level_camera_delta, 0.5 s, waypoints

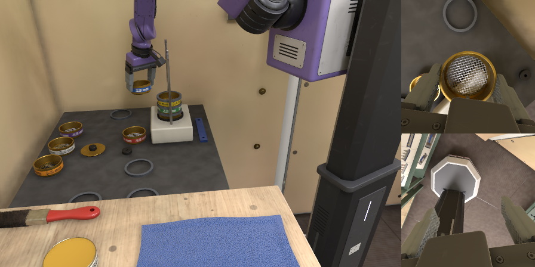R 312 213 1107, 0 100 0, 66 0 75, 94. L -219 401 1076, -17 96 21, 75 -1 66, 77. Base. Camera 1339, 0 49 87, 100 1 0

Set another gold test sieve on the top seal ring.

R500500500500500500500 L561467440499425501489 B500500500
